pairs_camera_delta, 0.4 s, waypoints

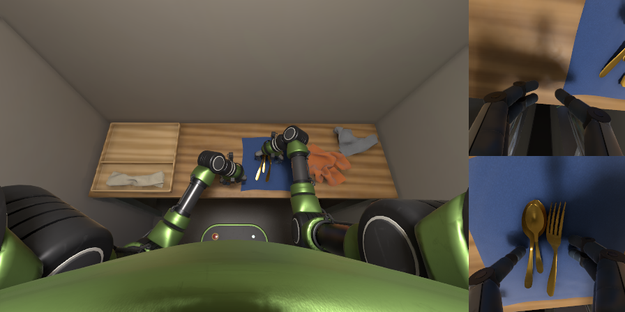R 162 16 973, 0 41 91, 100 6 -3, 66, tips 0 -42 145, 12 41 147, -12 41 147. L -7 110 893, 0 41 91, 100 0 0, 25, tips 0 21 146, 12 -21 147, -12 -21 146. Base. Head 0 66. Camera 918, 0 -41 -91

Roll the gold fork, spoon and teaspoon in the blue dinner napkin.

R: position x=-12 y=-1 z=+1 rotation rx=-0.1 ry=-0.8 rz=-1.8 grip=-21 thumb thumb_x=+0 thumb_y=+14 thumb_z=-1 index index_x=+0 index_y=-12 index_z=-1 middle middle_x=+0 middle_y=-12 middle_z=-1 | L: position x=+0 y=+0 z=+0 grip=-8 thumb thumb_x=+0 thumb_y=-4 thumb_z=+0 index index_x=+0 index_y=+4 index_z=+0 middle middle_x=+0 middle_y=+4 middle_z=+0 | base forward=+0 left=+0 turn_left=+0.0 | head pan=+0.1 tilt=+0.0
